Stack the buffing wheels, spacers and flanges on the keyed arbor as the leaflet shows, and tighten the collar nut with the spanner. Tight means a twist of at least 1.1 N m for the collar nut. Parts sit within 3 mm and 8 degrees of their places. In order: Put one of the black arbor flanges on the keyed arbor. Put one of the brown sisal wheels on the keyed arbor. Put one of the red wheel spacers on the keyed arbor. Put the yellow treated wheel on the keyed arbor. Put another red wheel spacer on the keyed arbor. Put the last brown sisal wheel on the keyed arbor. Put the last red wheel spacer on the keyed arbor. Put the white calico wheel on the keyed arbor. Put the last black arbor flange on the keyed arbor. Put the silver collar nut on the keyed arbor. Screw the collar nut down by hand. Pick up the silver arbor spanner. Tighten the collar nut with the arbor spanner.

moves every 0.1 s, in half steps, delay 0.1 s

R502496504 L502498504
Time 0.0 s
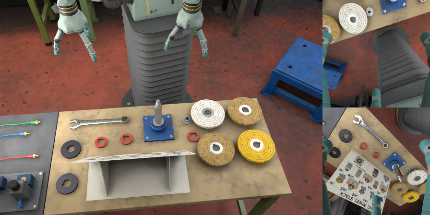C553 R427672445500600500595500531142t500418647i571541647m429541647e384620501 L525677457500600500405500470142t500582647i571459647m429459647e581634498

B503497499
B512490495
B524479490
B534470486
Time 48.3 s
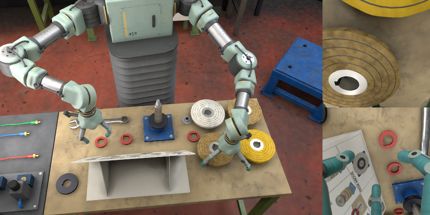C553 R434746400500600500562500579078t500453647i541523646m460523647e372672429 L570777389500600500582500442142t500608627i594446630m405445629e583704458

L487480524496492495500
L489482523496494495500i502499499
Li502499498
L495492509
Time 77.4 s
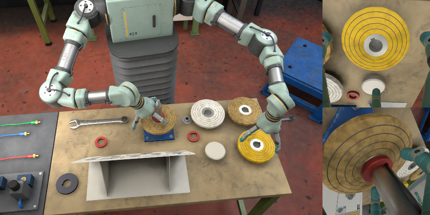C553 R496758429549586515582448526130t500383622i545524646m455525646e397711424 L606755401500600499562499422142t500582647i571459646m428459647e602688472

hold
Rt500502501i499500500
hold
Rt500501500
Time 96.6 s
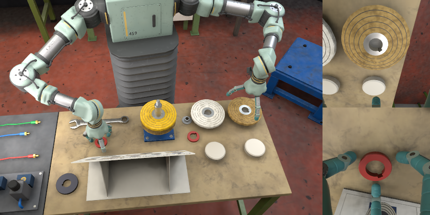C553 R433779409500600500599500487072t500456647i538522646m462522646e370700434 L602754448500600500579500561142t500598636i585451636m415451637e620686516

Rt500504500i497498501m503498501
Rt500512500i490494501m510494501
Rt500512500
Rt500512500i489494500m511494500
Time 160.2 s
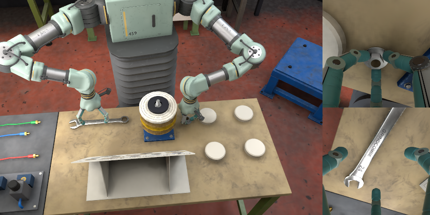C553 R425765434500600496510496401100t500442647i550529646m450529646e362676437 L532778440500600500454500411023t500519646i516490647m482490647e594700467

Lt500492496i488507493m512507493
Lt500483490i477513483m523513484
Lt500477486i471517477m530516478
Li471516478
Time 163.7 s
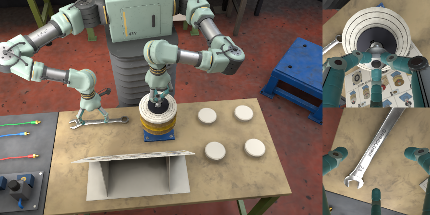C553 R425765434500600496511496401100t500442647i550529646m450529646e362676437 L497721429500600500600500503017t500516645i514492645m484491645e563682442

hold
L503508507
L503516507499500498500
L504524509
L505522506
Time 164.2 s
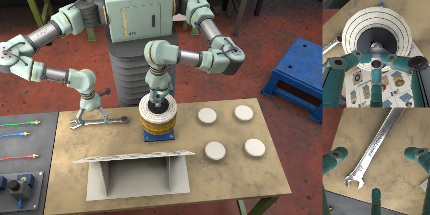C553 R425765434500600496510496401100t500442647i550529646m450529646e362676437 L498723429499600500600501503017t500516645i514492645m484491645e564684443

L504520505
L504518503
L502516504
L502514504
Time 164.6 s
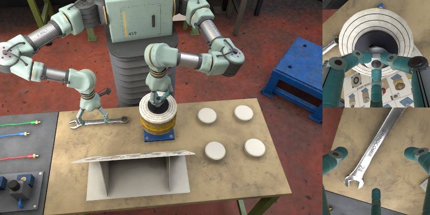C553 R425765434500600496510496401100t500442647i550529646m450529646e362676437 L498727429500600500600500503017t500516645i514492645m484491645e564686443

hold
L503504505
hold
hold
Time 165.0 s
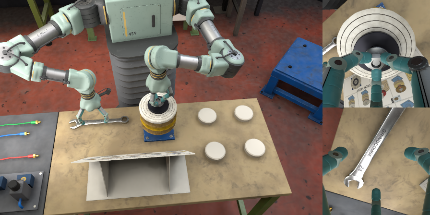C553 R425765434500600496510496401100t500442647i550529646m450529646e362676437 L498728429500600500600500503018t500516645i514492645m484491645e564687443

hold
hold
Rt500499500i501501500m499501500
Rt500493501i506504501m494504501
Rt500485502i514508502m487508502
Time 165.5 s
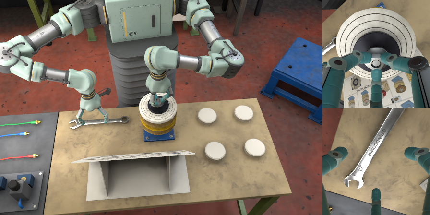C553 R425765434500600496510496401102t500441647i551529646m449529647e362676437 L498729429500600500600500503018t500516644i514492645m484491645e565687443

Rt500481500i518510500m482510500
Rt500487500i514508499m486508499 Li473516480m529515479
Rt500491499
Rt500495499
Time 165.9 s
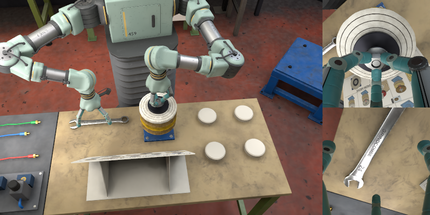C553 R425765434500600496511496401142t500421648i569540647m431540647e362676437 L498729429500600500600500503018t500516644i514492645m484491645e565687443

Rt500498499
hold
Rt500510500i493496500m507496500 L503496505500526500500
Rt500513500i490494500m510494500 L504496505500570500500
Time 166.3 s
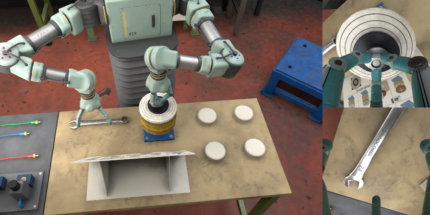C553 R425765434500600496510496401142t500421647i569540647m431540647e362676437 L498729429500600500600500501018t500516644i514492645m484491645e565687443

Rt500511500i490494500m510494500 L505496502500614500500
Rt500507499i491495499m509495499 L507496501500642500500
Rt500505500i491494500m509495500 L506496499500652500500
Rt500505500i490494500m510495500 L506496499499656498500
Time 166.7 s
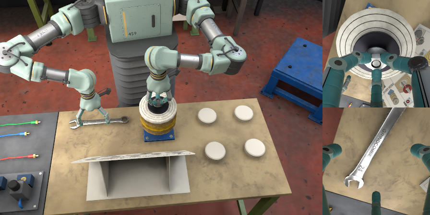C553 R425765434500600496510496401114t500434647i556532647m444532647e362676437 L498729429500600500580500440018t500516644i513491645m484492645e566681443

Rt500506500i490494500m510494500 L505496497499658498500m530514480
Rt500507500i490494500m510494500 L505496496499658498500
Rt500508500i490494500m510494500 L505496496500658500500
Rt500508500i490494498m510494498 L502496495500656500500
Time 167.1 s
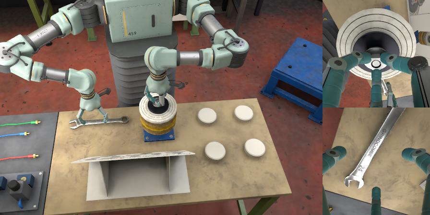C553 R425765434500600496510496401094t500441647i545526647m455526647e362676437 L498729429500600500519500402018t500516644i513491645m484491645e567674444

Rt500508500i490494494m510494494 L502496495500656500500
Rt500508500i489494490m510494490 L500496496498658501500e494464501
Rt500508500i490495488m510495488 L500496496498658501500
Rt500512494i496498494m504498494 L498496496498658501500
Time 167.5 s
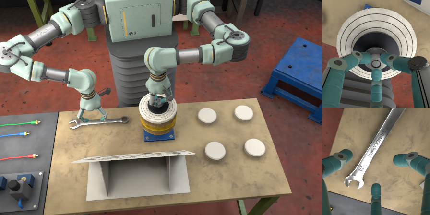C553 R425765434500600496511496401063t500452647i530517637m469518637e362676437 L498729429500600501432500427018t500516644i513491645m484491645e566666444

Rt500512491i498499496m503498496 L496496497498658501500i474518480m530513479
Rt500511488m501499498 L496496497498658501500
Rt500509495i497498498m503498498 L495496498498658501500
Rt500509500i490494494m510494494 L496496500498658501500
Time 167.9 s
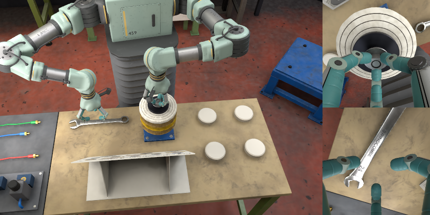C553 R425765434500600496511496401050t500465636i528516633m472516633e362676437 L497729429500600501400500492018t500516644i513491645m484491645e565662444

Rt500499502i500500499m499500500 L496496500498658501500
Rt500499496m497502501 L496496502498658501500
L496496502498658501500
L497496504498658501500e495480504
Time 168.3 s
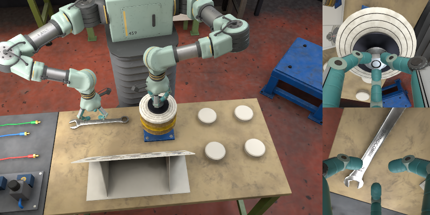C553 R425765434500600496511496401046t500468635i526515632m474515632e362676437 L497729429501600501427500569017t500516644i513491645m484491645e564656445

L497494504499658503500
L498494505501658502500
L498494505500658500500
L501496506500658500500
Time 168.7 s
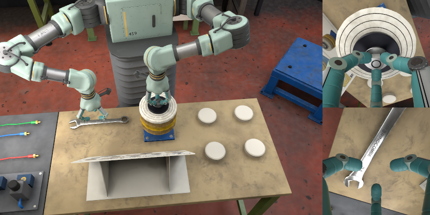C553 R425765434500600496510496401048t500468633i527516632m472516633e362676437 L497729429500600500503500600018t500516644i514491645m484491645e563653446

L501494506498634501500
L500494504500590500500
hold
hold
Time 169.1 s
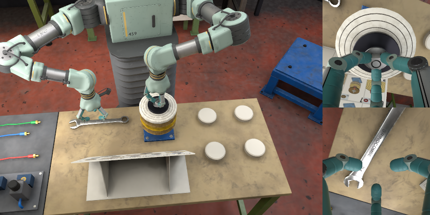C553 R425765434500600496510496401048t500468633i527516632m472516633e362676437 L498729429500600500564500577018t500516644i514491645m484491645e563650446

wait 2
L498496505t499484491i480514486m524511485
Lt500494497i493505496m509504496
Lt500501500i501500500m499500500
Lt500502500i502499500m499499500
Lt500503500i503499500m498498500
